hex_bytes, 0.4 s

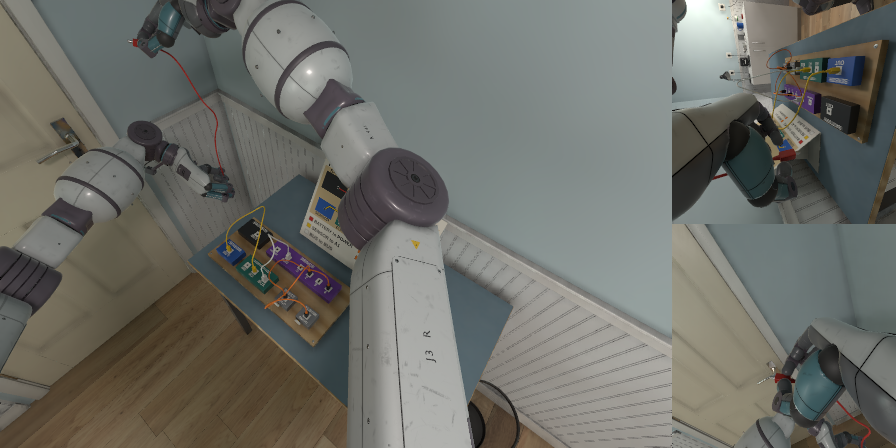R -381 292 659, -78 53 -32, -37 1 93, 0, tips 26 42 133, 27 69 136, 9 56 78. L -304 702 684, 68 58 46, -51 -8 86, 16, tips 24 -32 133, 26 -84 135, 9 -54 93. Base. Camera 910, 3 80 61, 100 -3 0

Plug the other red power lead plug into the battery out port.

800800800800800800FFF80080080080080080080080080080D81D8087FA7F2804EAD8057D77F380682A7F38008007ED800800800
